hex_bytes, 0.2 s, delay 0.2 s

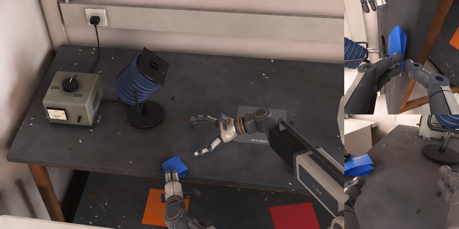R 2 1409 1222, -95 31 2, -2 -14 99, 120, tips 0 -69 145, 12 68 147, -12 68 147. L -84 1437 1071, -9 35 93, 3 94 -34, 0, tips 0 11 148, 12 -6 148, -12 -7 147. Camera 1453, -4 73 69, 100 6 0

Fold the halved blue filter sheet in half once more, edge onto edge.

8957C486F8197557F60D0800800800800800800800800800800800800800800800FFF800800800800800800800800800
